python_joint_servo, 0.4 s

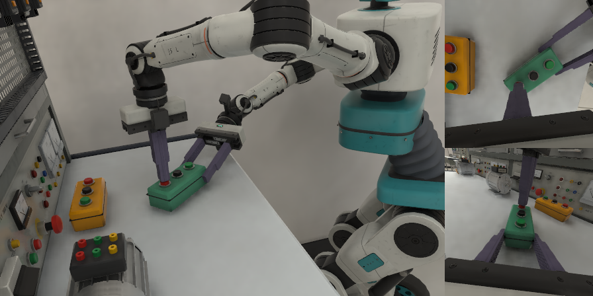R joints 70 -16 -95 60 -71 16 -39, 406 390 828, 2 93 -37, 100 -2 0, 65. L joints -22 113 12 94 111 -78 -21, 409 498 876, 0 0 -100, -50 -86 0, 0. Torso joints 256. Camera -115 1070 1259, 49 -77 -40, -86 -51 -8
right.servo_j([1.219, -0.284, -1.663, 1.047, -1.239, 0.284, -0.677])
right.gripper.move(0.065)
left.servo_j([-0.380, 1.978, 0.213, 1.644, 1.937, -1.362, -0.372])
left.gripper.move(0.000)
torso.move(0.256)

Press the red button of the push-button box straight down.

right.servo_j([1.219, -0.284, -1.664, 1.047, -1.240, 0.282, -0.676])
right.gripper.move(0.103)
left.servo_j([-0.315, 2.006, 0.235, 1.614, 1.976, -1.452, -0.389])
left.gripper.move(0.040)
